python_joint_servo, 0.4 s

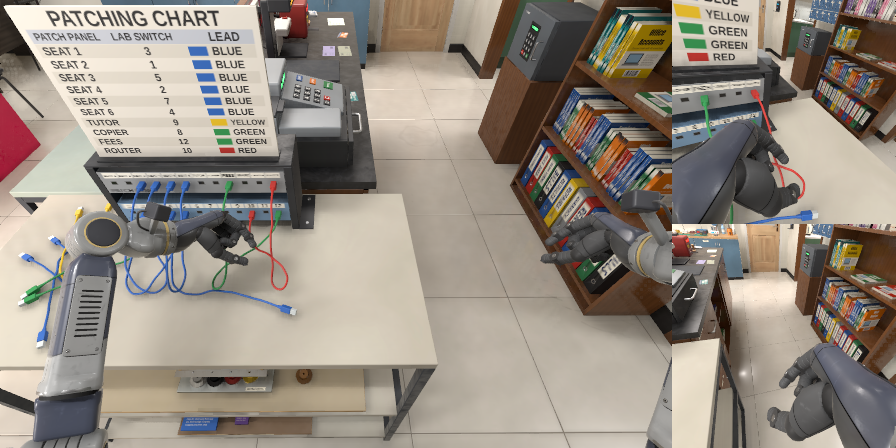R joints 76 35 -40 113 47 -90 32, 458 -371 1058, 28 45 -85, 85 -53 0, 15, tips 15 25 124, 15 68 125, 6 43 74, -10 40 66, -22 39 59. L joints 55 32 -45 93 69 -81 9, 502 174 998, -13 -69 -71, -98 18 1, 15, tips 15 -26 124, 15 -68 126, 7 -44 74, -10 -40 66, -21 -39 59. Torso joints 633. Base. Head 0 47. Camera 113 0 1494, 68 0 -73, 0 -100 0
right.servo_j([1.333, 0.606, -0.702, 1.973, 0.819, -1.578, 0.566])
right.gripper.move(0.015)
right.move_thumb(0.015, 0.025, 0.124)
right.move_index(0.015, 0.068, 0.125)
right.move_middle(0.006, 0.043, 0.074)
right.move_ring(-0.010, 0.040, 0.066)
right.move_little(-0.022, 0.039, 0.059)
left.servo_j([0.964, 0.563, -0.790, 1.631, 1.205, -1.408, 0.151])
left.gripper.move(0.015)
left.move_thumb(0.015, -0.026, 0.124)
left.move_index(0.015, -0.068, 0.126)
left.move_middle(0.007, -0.044, 0.074)
left.move_ring(-0.010, -0.040, 0.066)
left.move_little(-0.021, -0.039, 0.059)
torso.move(0.633)
base.move(0.000, 0.000, 0.000)
head.move(-0.001, 0.820)

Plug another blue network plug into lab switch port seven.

right.move_thumb(0.016, 0.025, 0.124)
right.move_index(0.015, 0.067, 0.125)
right.move_little(-0.021, 0.039, 0.059)
left.servo_j([0.961, 0.557, -0.798, 1.524, 1.292, -1.468, -0.059])
head.move(-0.004, 0.819)
